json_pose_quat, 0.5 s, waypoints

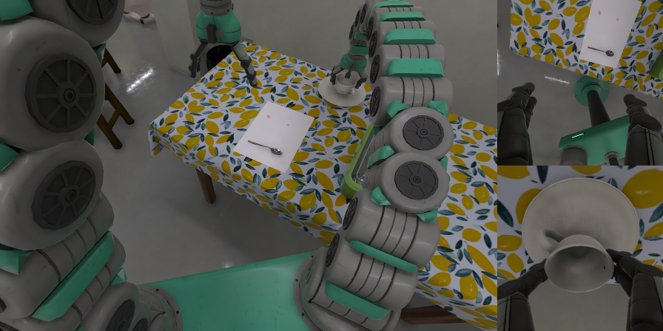R 784 -558 61, 20 -13 -97, 56 83 0, 75, tips 0 -49 145, 12 43 147, -12 43 147. L 532 -45 351, 0 0 -100, -46 -89 0, 126, tips 0 75 145, 12 -74 147, -12 -74 147. Camera 19 -13 731, 54 -10 -84, -18 -98 0
{"right": {"position": [0.784, -0.558, 0.061], "rotation": [0.115, 0.289, 0.950, -0.035], "gripper": 0.075, "thumb": [0.000, -0.049, 0.145], "index": [0.012, 0.043, 0.147], "middle": [-0.012, 0.043, 0.147]}, "left": {"position": [0.532, -0.045, 0.351], "rotation": [0.000, 0.972, -0.236, 0.000], "gripper": 0.126, "thumb": [0.000, 0.075, 0.145], "index": [0.012, -0.074, 0.147], "middle": [-0.012, -0.074, 0.147]}}

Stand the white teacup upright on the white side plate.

{"right": {"position": [0.784, -0.559, 0.053], "gripper": 0.060, "thumb": [0.000, -0.037, 0.145], "index": [0.012, 0.030, 0.146], "middle": [-0.012, 0.030, 0.146]}, "left": {"position": [0.531, -0.045, 0.351]}}
